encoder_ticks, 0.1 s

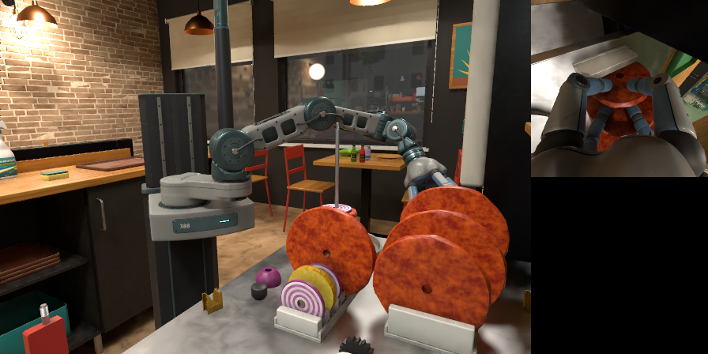R joints -48 -39 63 49 62 42 47, 439 616 109, 66 2 -75, 73 -25 63, 41, tips 0 -30 158, 30 0 158, 0 30 157, -30 0 158. Torso joints 568. Base. Camera 1122 -96 382, -93 31 -19, 32 95 -3
1506,1605,2765,2610,2755,2530,2581,41,0,-30,158,30,0,158,0,30,157,-30,0,158,568,0,0,2048

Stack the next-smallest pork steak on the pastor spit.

1509,1602,2764,2611,2754,2529,2582,39,0,-27,158,27,0,158,0,28,157,-27,0,158,568,0,0,2048
